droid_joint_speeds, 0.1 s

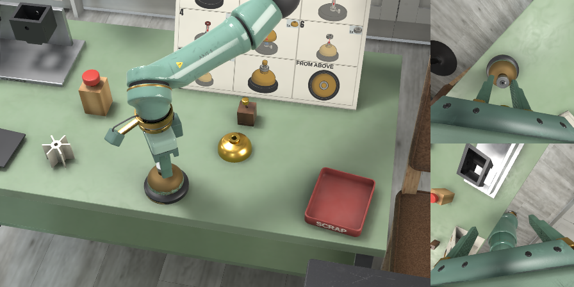R joints 108 25 -114 97 -104 83 -136, 469 -105 254, 0 0 -100, 0 -100 0, 110. L joints 53 37 -42 48 83 -98 -162, 544 439 74, 0 0 -100, -20 -98 0, 36. Torso joints 380. Base. Camera 852 1260 1114, -30 -58 -75, -85 52 -6

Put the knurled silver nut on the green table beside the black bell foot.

[0.00, 0.00, 0.00, 0.00, 0.00, 0.00, 0.00, 0.00, 0.01, -0.02, 0.00, -0.04, -0.01, 0.01, -0.05, 0.68, 0.000, 0.000, 0.000, 0.00]
